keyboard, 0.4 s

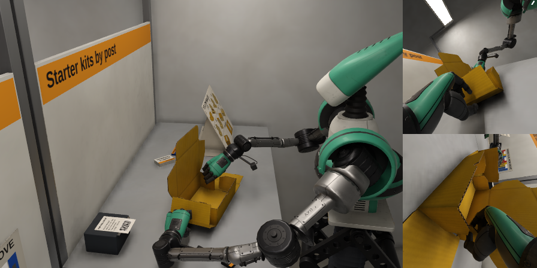R 26 767 1336, -53 79 31, -50 0 -86, 0, tips 17 36 106, 19 50 107, 6 45 62, -10 43 56, -22 42 51. L -40 753 1024, 20 65 73, -12 76 -64, 15, tips 15 -26 124, 15 -68 125, 7 -44 74, -10 -40 66, -21 -39 59. Base. Camera 809, 0 38 92, 100 0 0

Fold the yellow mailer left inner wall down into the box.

L> d12 r12 w29 i2 e2 j2
